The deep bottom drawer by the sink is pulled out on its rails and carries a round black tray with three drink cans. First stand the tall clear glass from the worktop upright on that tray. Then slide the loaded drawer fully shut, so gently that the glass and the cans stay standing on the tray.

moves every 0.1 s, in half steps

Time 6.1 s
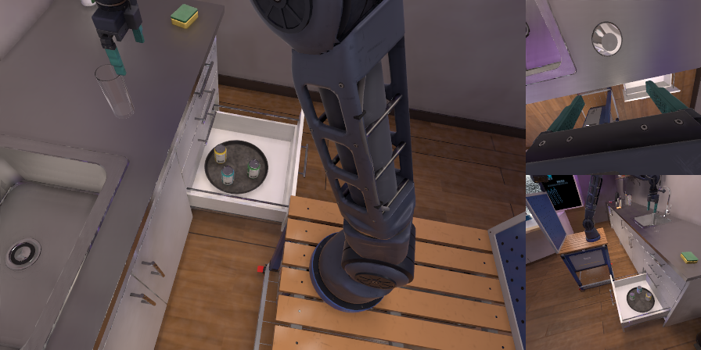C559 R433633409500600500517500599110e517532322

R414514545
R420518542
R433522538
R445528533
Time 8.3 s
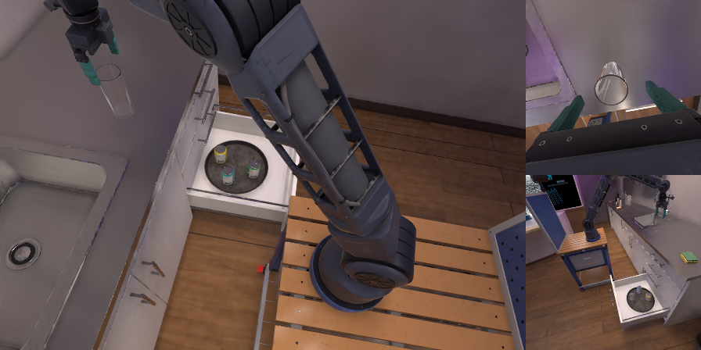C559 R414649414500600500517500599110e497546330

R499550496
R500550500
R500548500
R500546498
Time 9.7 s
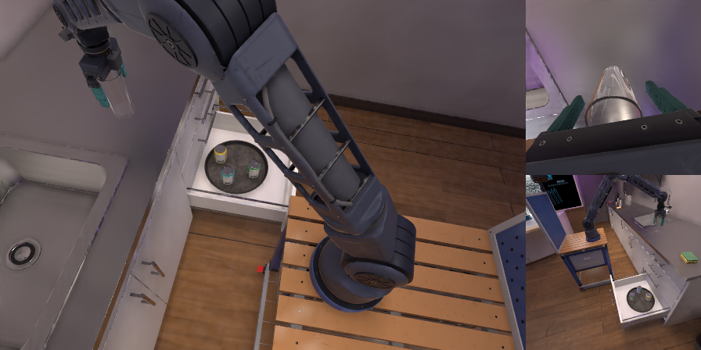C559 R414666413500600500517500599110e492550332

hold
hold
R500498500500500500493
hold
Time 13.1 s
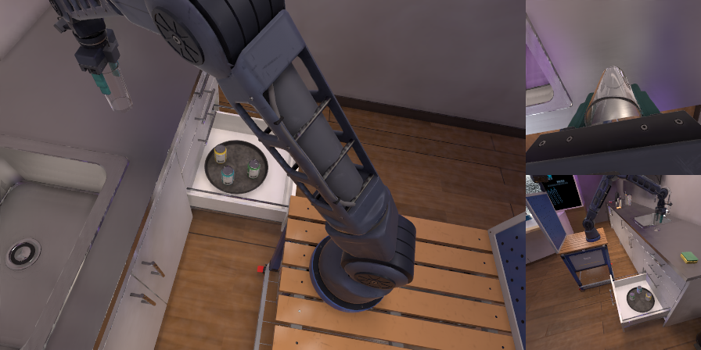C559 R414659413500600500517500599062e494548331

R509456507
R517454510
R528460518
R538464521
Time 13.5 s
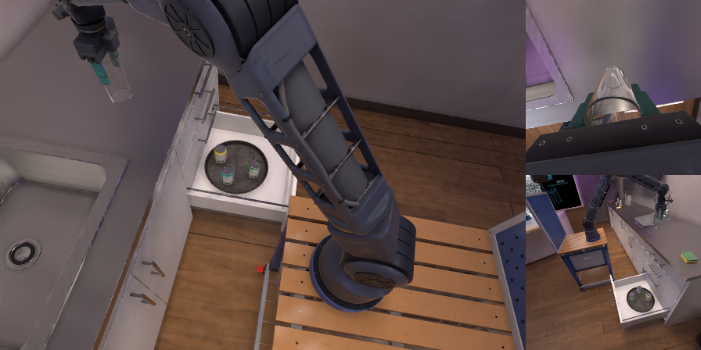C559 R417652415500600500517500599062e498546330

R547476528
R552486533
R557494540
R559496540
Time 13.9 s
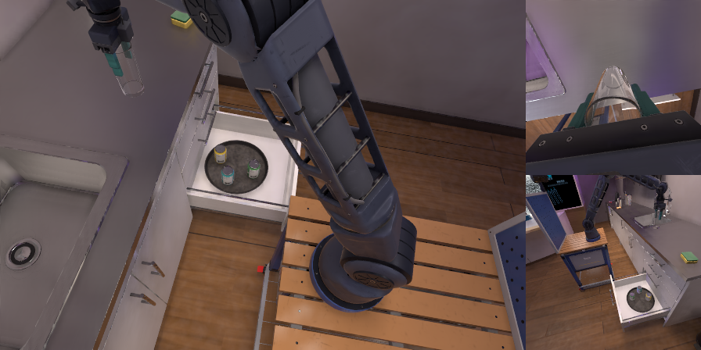C559 R425649420500600500517500599062e502543332

R565498541
R569498541
R573496542
R577496544
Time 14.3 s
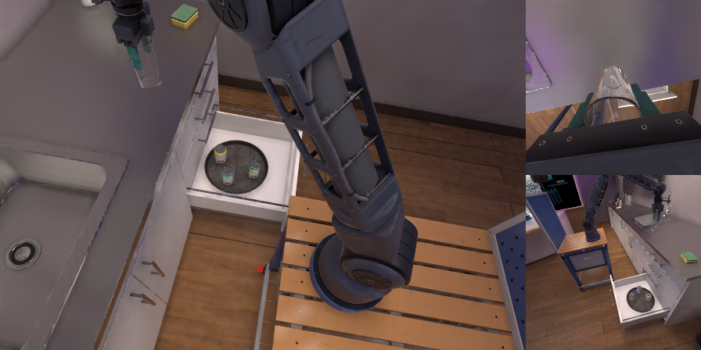C559 R437649427500600500517500599062e507541335

R577496546e525490513
R578496550
R582498551
R588496554
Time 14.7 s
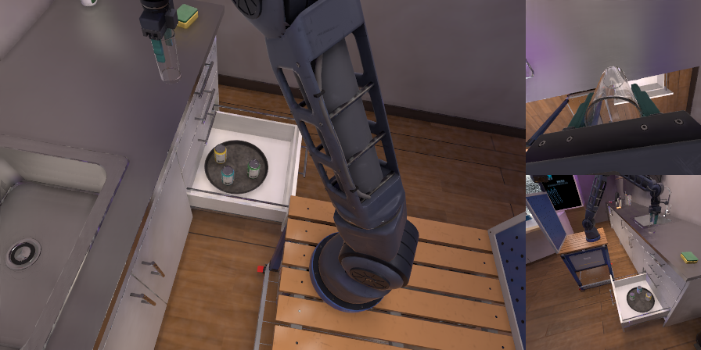C559 R450649436500600500517500599062e511539338

R590496554
R590496554
R592498556
R591500558
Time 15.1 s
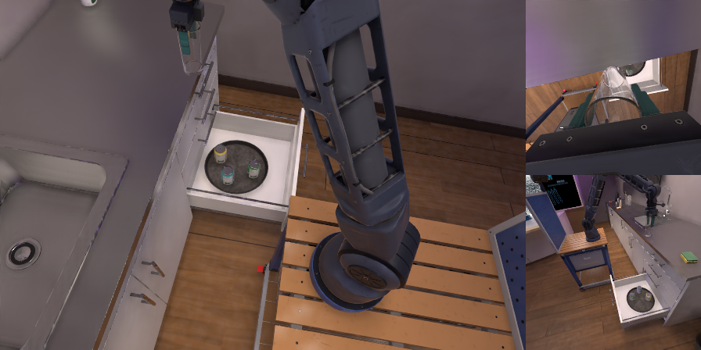C559 R466649445500600500517500599062e517538342

R593506560
R595512563
R593520564
R590528566
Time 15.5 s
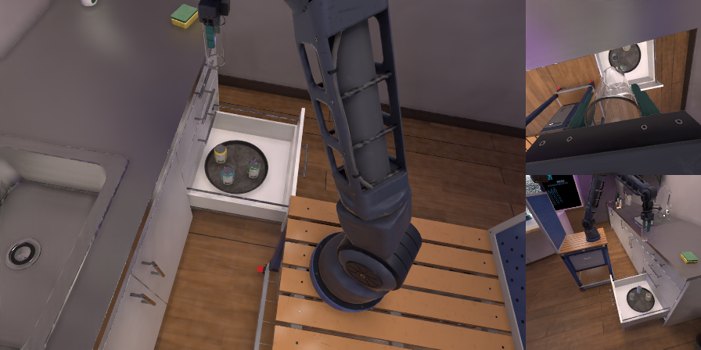C559 R482651456500600500517500599062e521538349

R584540567
R580554569e499530558
R570568567
R560580566
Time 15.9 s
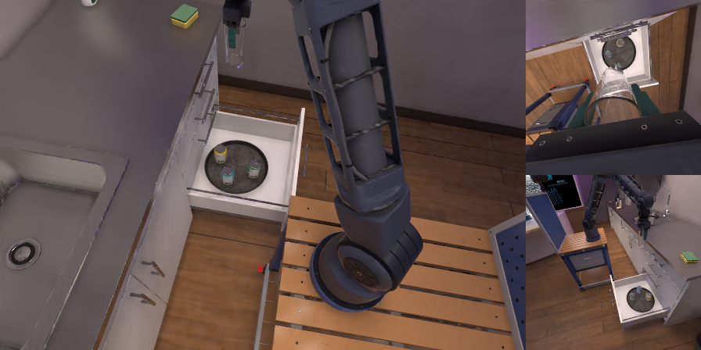C559 R496660468500600500517500599062e522543359

R549590561
R538600553
R528604548
R520608545
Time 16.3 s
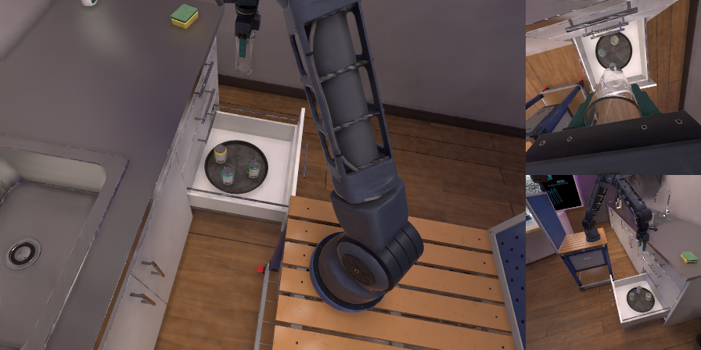C559 R504677478500600500517500599063e520552371

R515608540
R511610538e480568564
R512610536
R509610537
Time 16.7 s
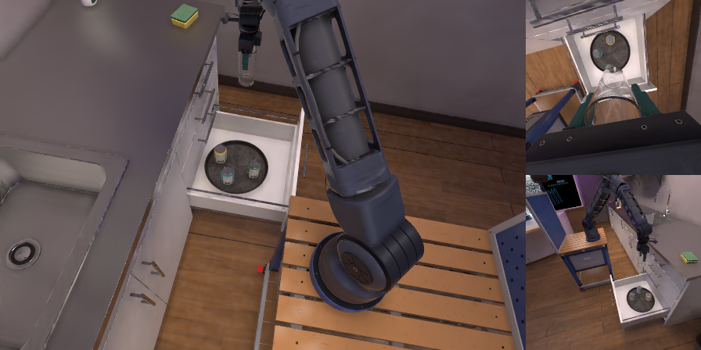C559 R506696485500600500517500599063e517563383

R510610536
R508610535
R510610534
R506610531
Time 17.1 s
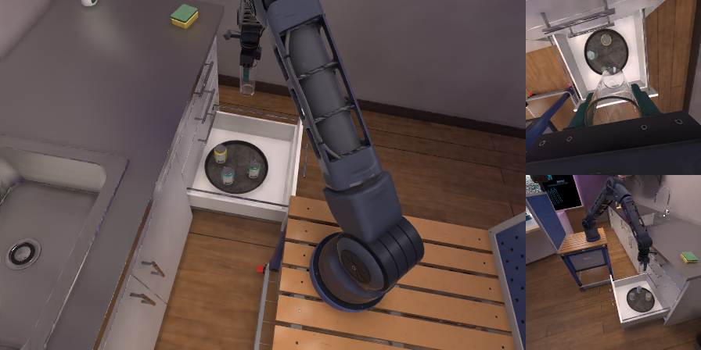C559 R508716491500600500517500599063e516576394

R507608527e491580551
R505606523e492580547
R505604521e492578543
R506602519
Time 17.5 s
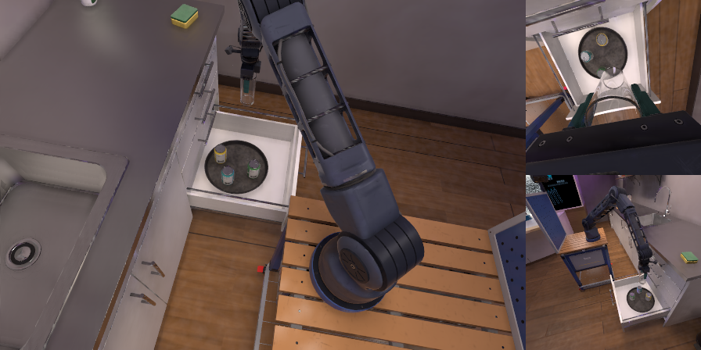C559 R509735495500600500517500599063e514590403

R504602515
R503600508
R503596506
R501592506
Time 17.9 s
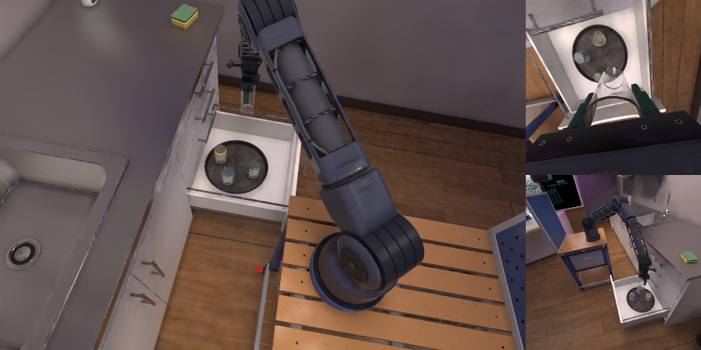C559 R509753498500600500517500599063e514603410

R499588504
R500586502e495570524
R502584500e495568520
R500584500e495570520
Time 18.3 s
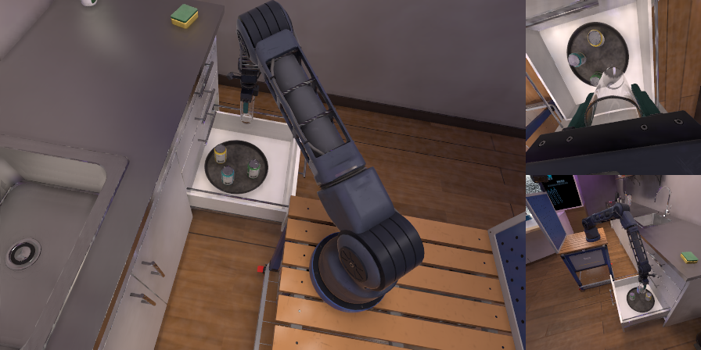C559 R509769498500600500517500599063e514616414

R500580498e500566518
R500576498e502562516
R502570498e502558514
R500566498
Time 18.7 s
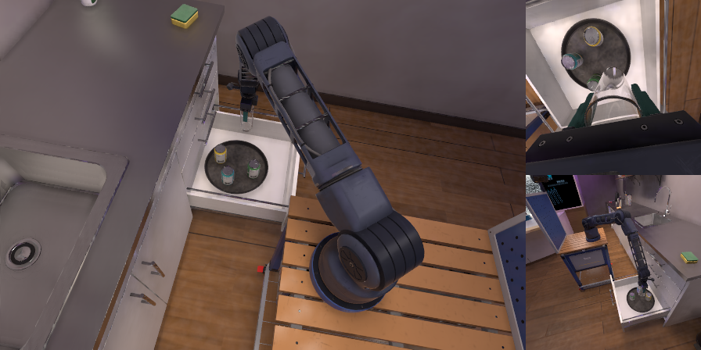C559 R509783498500600500517500599063e514627417

R498560500
R498556502
R500552502
R500550500
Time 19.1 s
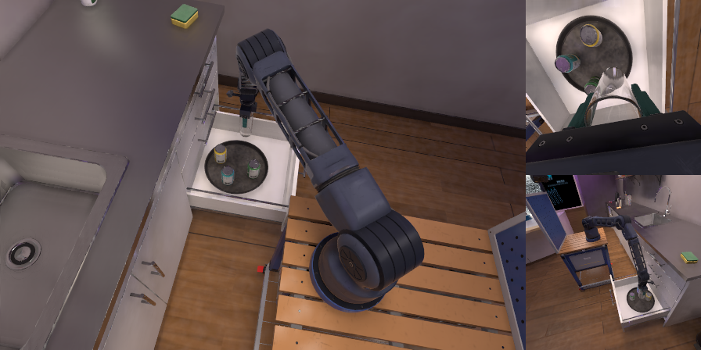C559 R509793498500600500517500599063e514636419

R500546500
R502542500
R502538500
R502534498
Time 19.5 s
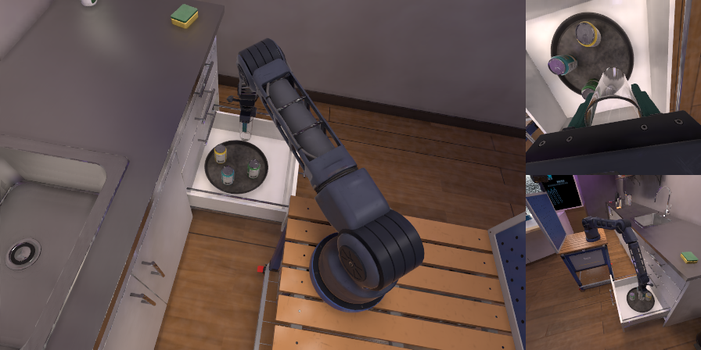C559 R509801498500600500517500599062e515643420

R500530498
R500524498
R498518500
R500514500
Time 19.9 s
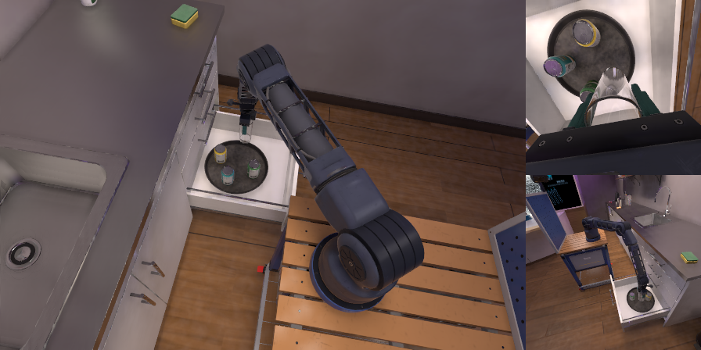C559 R509806498500600500517500599062e516648421

R500510500
hold
hold
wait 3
R500502500
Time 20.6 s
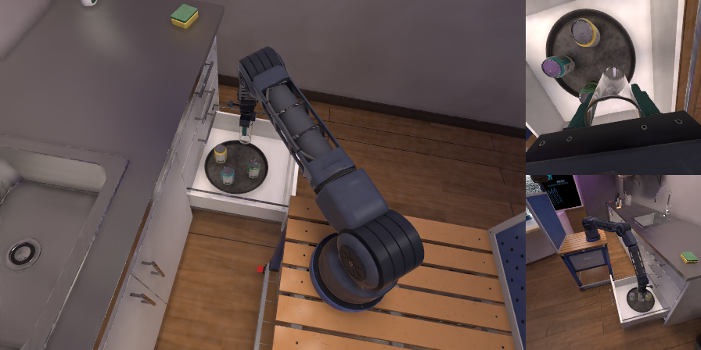C559 R509808498500600500517500599063e516649421

R500508500
R500518500
R500528500
R500540500
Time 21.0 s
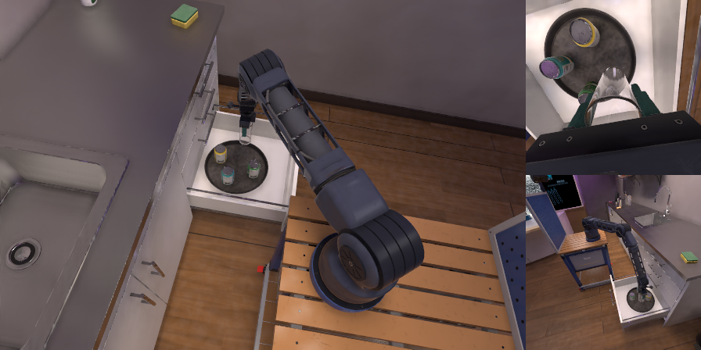C559 R509810498500600500517500599063e516652421

R500548498e498552498
R500554500
R500560500
R502564500
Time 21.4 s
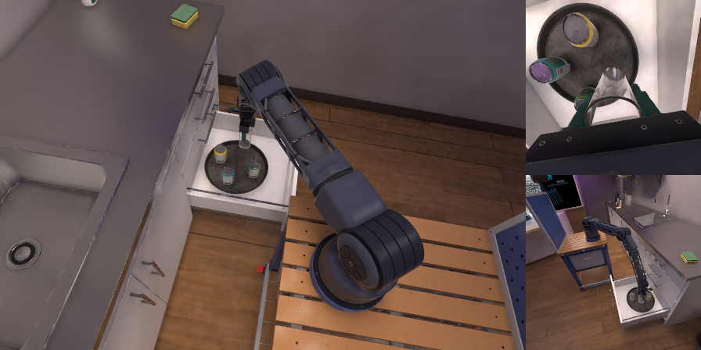C559 R509820498500600500517500599063e516662421

R502568498
R502566498
R500566498
R498560498
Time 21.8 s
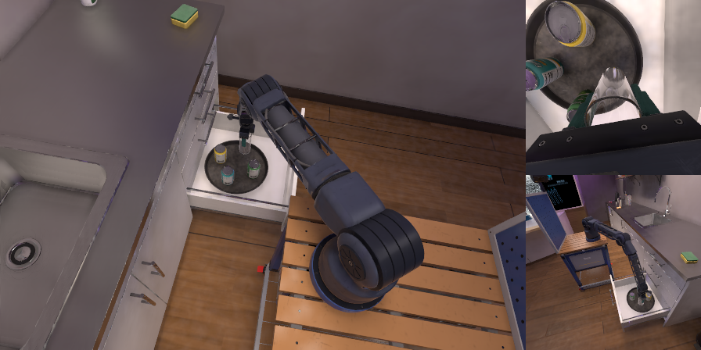C559 R509832498500600500517500599063e518674420

R498554500
R498546500
R500540500
R502530500
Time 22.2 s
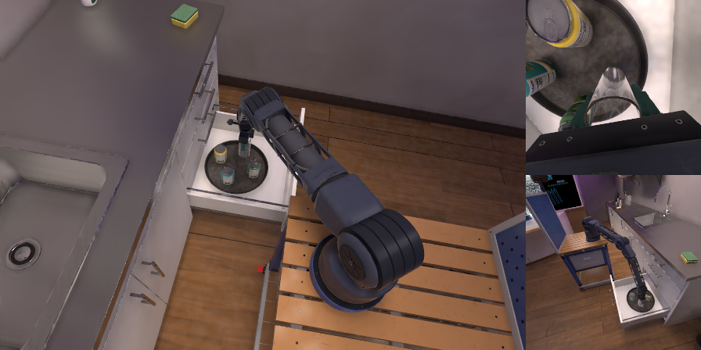C559 R509841498500600500517500599062e520685418

R502518502
hold
R500502500
hold
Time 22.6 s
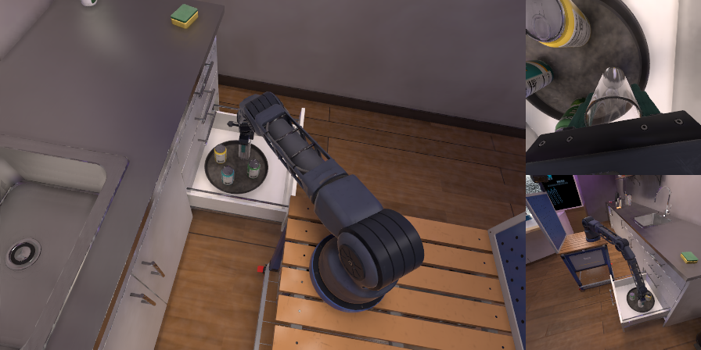C559 R509844498500600500517500599062e521688418

R500498500
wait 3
R500498500
R500500500
R500502500
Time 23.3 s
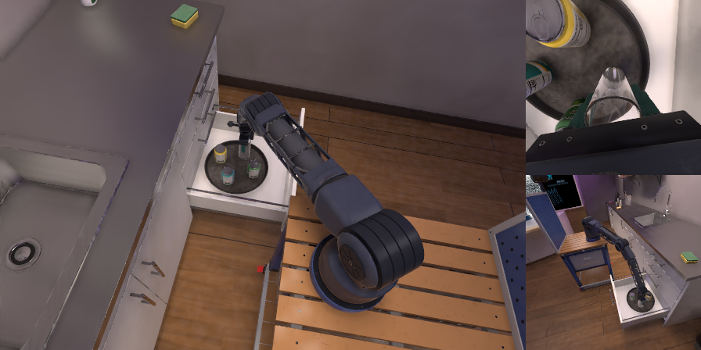C559 R509844498500600500517500599063e521688418

hold
R500502502
R500502500
R500502500
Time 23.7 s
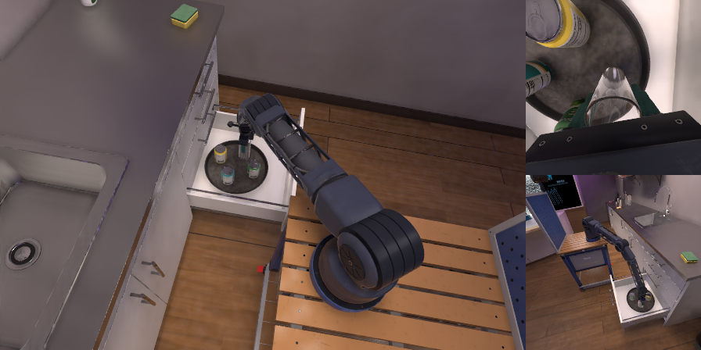C559 R509845498500600500517500599063e521689418

R500502500
R500502500
R500502500
R500502500
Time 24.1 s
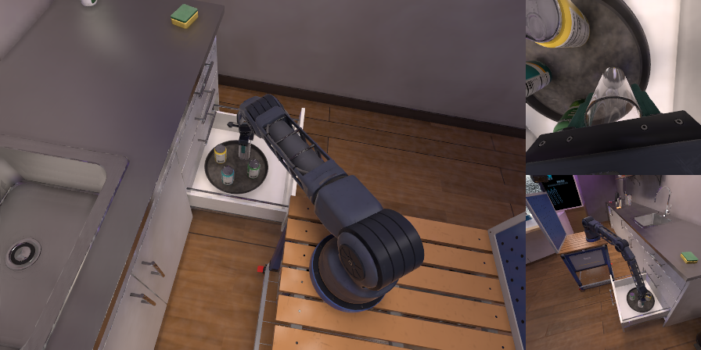C559 R509846498500600500517500599063e522690418

R500502500
R500502500
R500502500
R500502500
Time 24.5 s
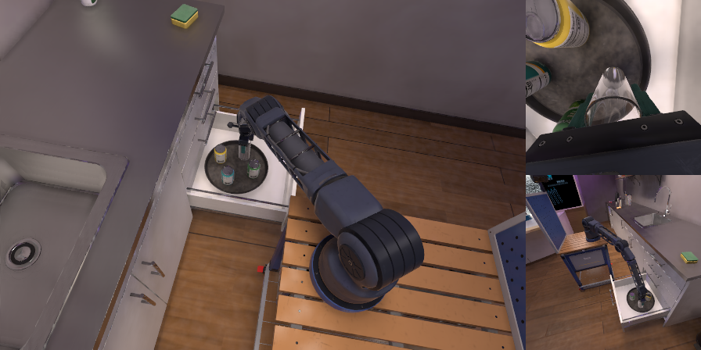C559 R509846498500600500517500599063e522691417

R500502500
R500498500
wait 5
R500500500500500500532
hold
hold
hold
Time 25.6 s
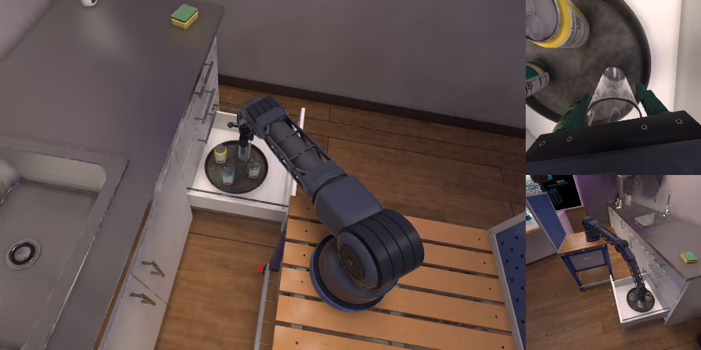C559 R509846498500600500517500599088e522691417

hold
hold
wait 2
R500492500
R500482500
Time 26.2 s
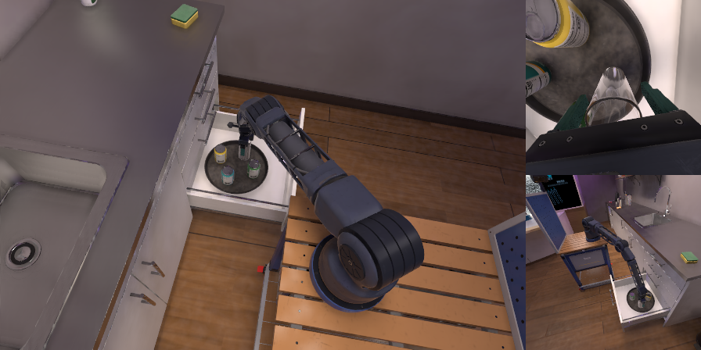C559 R509846498500600500517500599095e522691417

R500466500
R500454498
R500438500
R500428500
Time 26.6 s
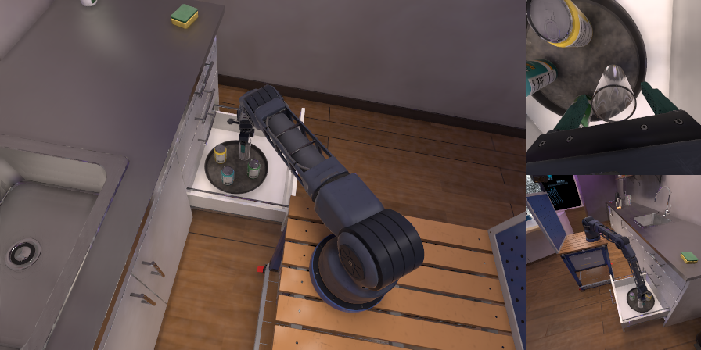C559 R509837498500600501517500599095e520682419

R500422502
R500424500
R500430500
R500438500
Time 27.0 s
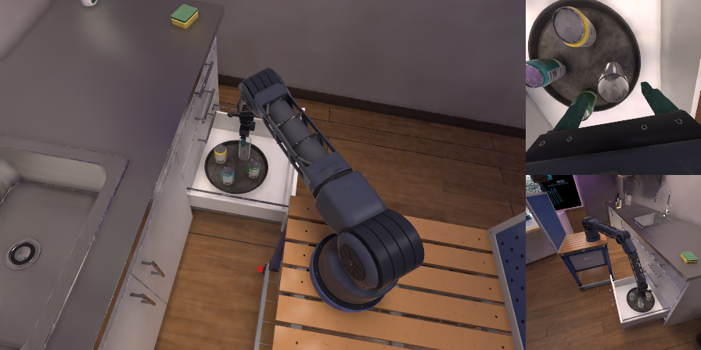C559 R509825498499600501517500599095e518667421

R500452500
R500466500
hold
R500492500
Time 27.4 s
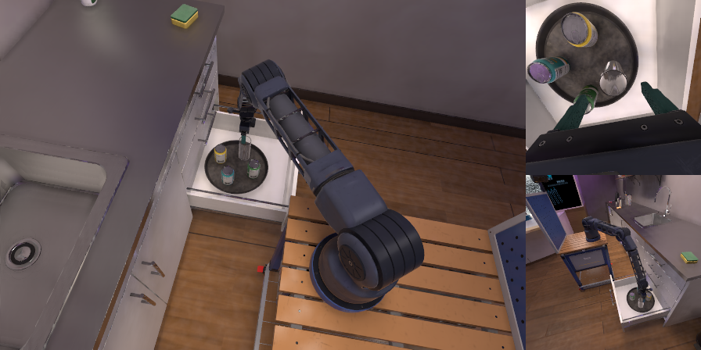C559 R509819498500600500517500599095e518660421

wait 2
R500498500500500500493
R500494500
R500488500
R500482500500500500493
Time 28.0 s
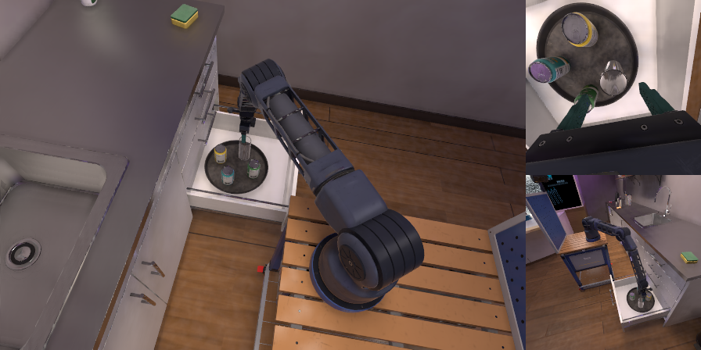C559 R509818498500600500517500599088e518659421

R500474500500500500493
R500468498500500500493
R502460498498502502493e496462499
R502456496496506503493
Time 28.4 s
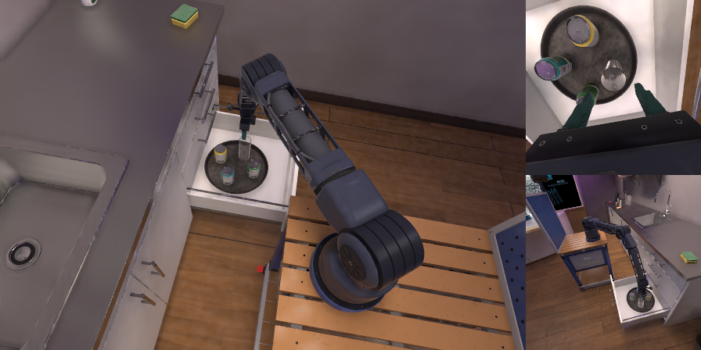C559 R510813498499600500517500599074e517654421

R504450497495512507493
R507444495493518511493
R513440490490522515493
R518436488488522517493
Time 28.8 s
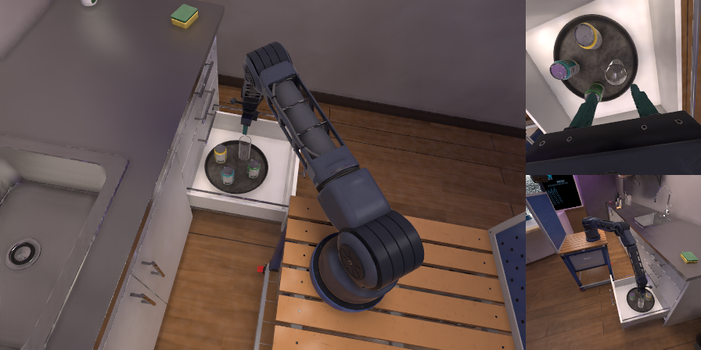C559 R511804497494600497526505597060e521645423

R526436485488524517493
R537438481486526516493
R547440476486528518493
R558446471485528520493
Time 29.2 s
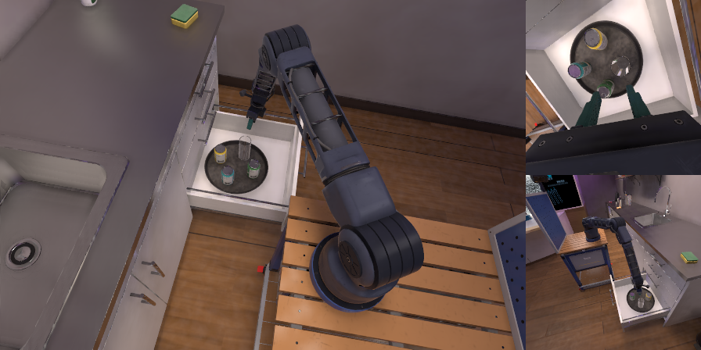C559 R516793494483598491539515591046e532633426

R567456468485530520494
R573464465485532522500e603454517
R579476464483532522500e609468516
R583486462483532522500e617478517
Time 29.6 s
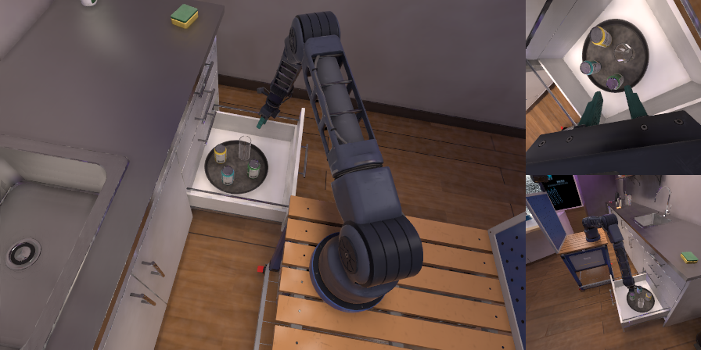C559 R528787488468594487552529580040e550624429

R588492461483534524500e625488514
R588496459483534524500e628494510
R592496459483536524500
R592496461483536524500
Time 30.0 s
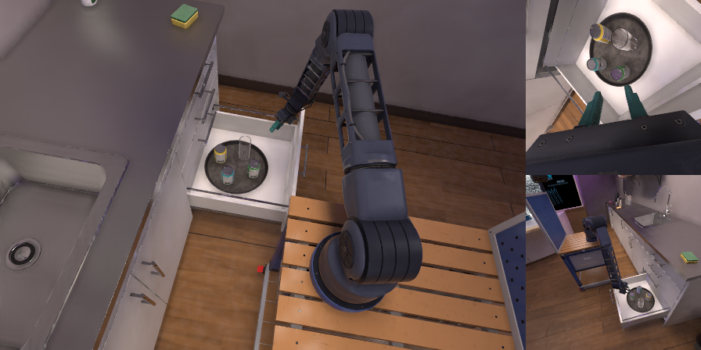C559 R544786481453587486562544565040e572622431

R594494462483536524500
R595494464483536524500
R594496462483534524500
R593498464483534524500
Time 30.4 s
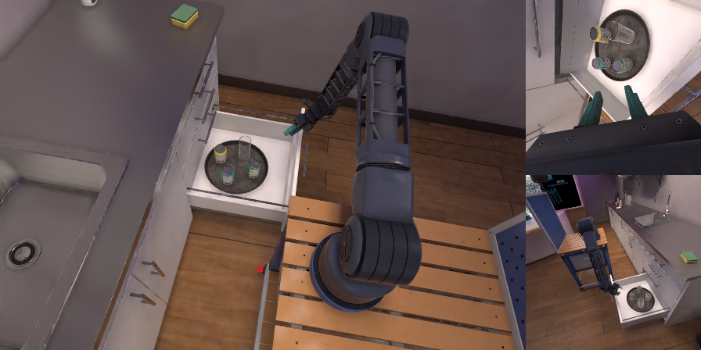C559 R560785474439578490567559545040e594623430

R589498463483534524500
R591498465483534524500
R589498465483534524500e604522475
R585502466485532522500
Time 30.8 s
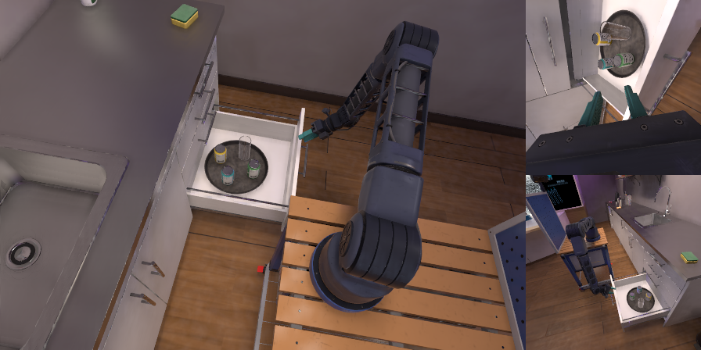C559 R576785468427568496565572525040e614627426

R579512468485532522500
R574522473485530520500
R566536476485530520500
R553546481488528519500
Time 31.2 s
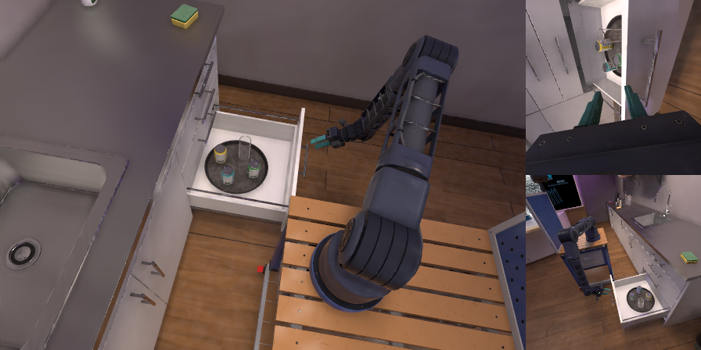C559 R589788463419558505558581506040e629634422

R538558483488526519500
R524562489490524515500
R513562494493516511500
R506558497495510505500
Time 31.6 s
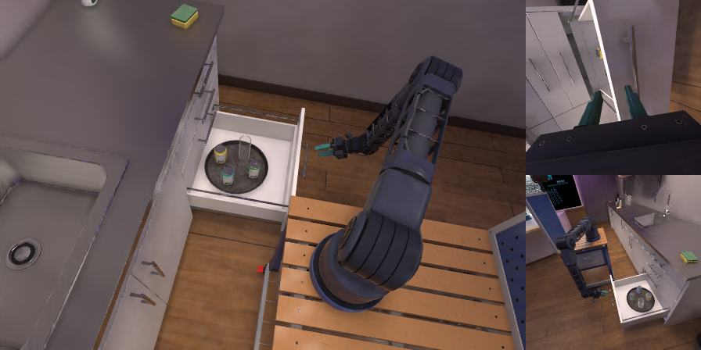C559 R594798461415551513550586493040e639647419

R502554498
R498550500
R498544500
R498538500
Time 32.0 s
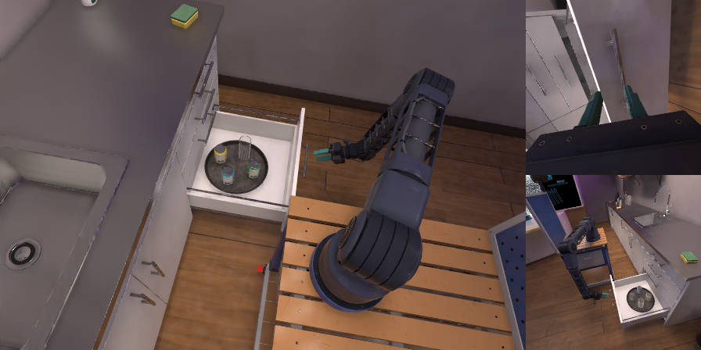C559 R594807461415550514549587491040e639656419

R500528500
R500522500
R500514502
R498512500
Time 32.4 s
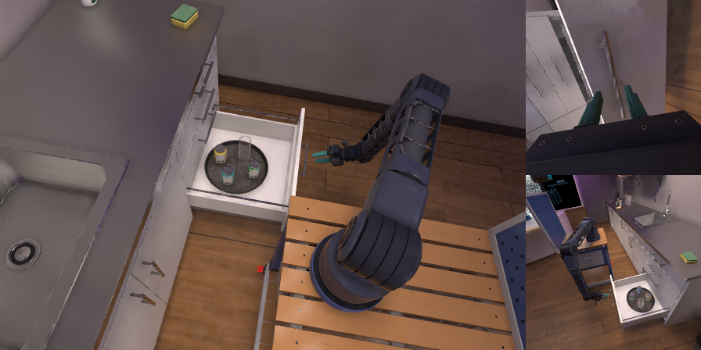C559 R594812461415550514549587491040e639661419

hold
hold
hold
R498500500
R494504501
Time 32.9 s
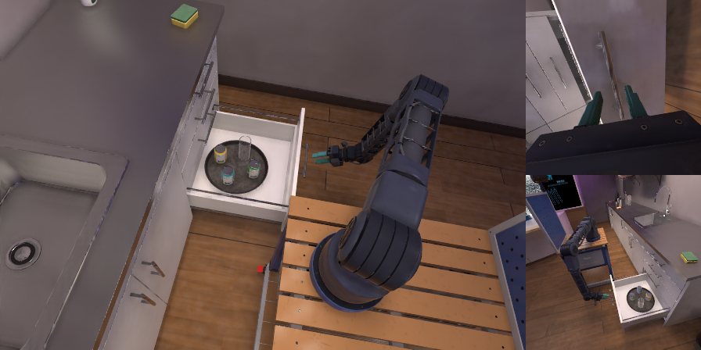C559 R594812461415550514549586491040e638662419

R486510502
R477516503
R471520504
R467522506
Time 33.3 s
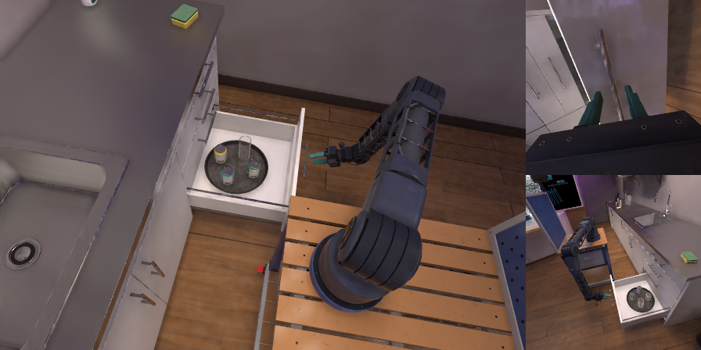C559 R590815461415550514549587491040e637664419

R467522508
R467522506
R469522506
R473520505
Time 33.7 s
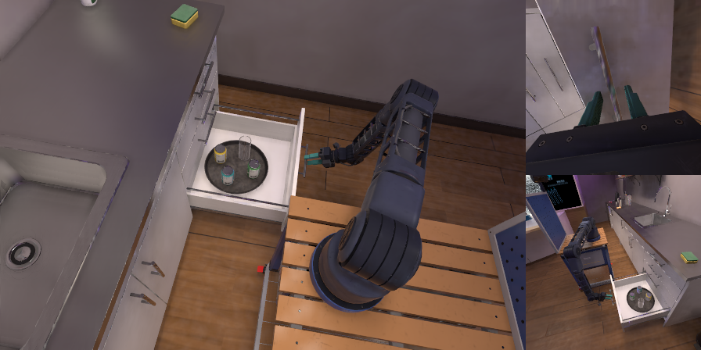C559 R585819462415550514549587491040e634668420

R479514503
R486510500
hold
hold
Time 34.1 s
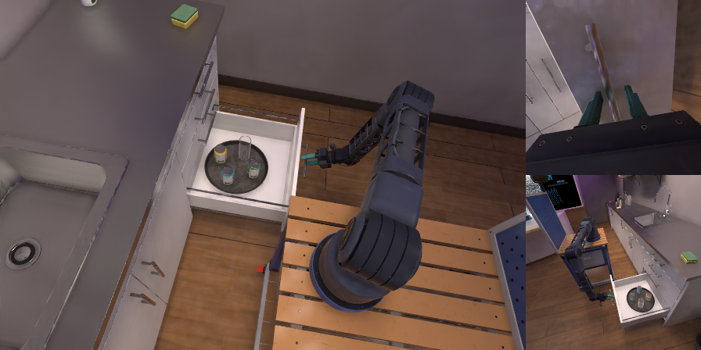C559 R582821463415550514549587491040e633670421

hold
R500500500500500500460
hold
hold
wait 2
